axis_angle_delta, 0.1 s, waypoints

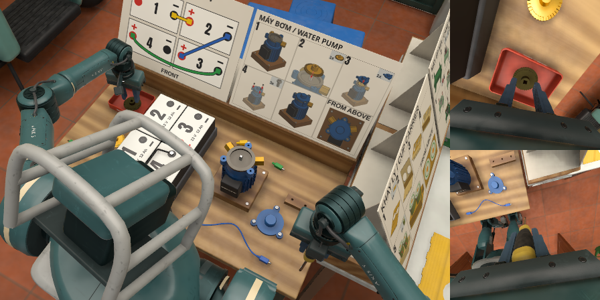R 244 -282 327, 0 0 -100, 0 -100 0, 29. L 557 427 45, 0 -1 -100, -21 98 -1, 34. Base. Camera -98 -231 1163, 48 22 -85, 47 -88 3

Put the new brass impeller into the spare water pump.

right position: 0.0 0.0 0.0; gripper: 0.0
left position: -1.9 -0.3 2.0; rotation: -0.71 0.67 -0.21 0.1
base: 0.0 0.0 0.0
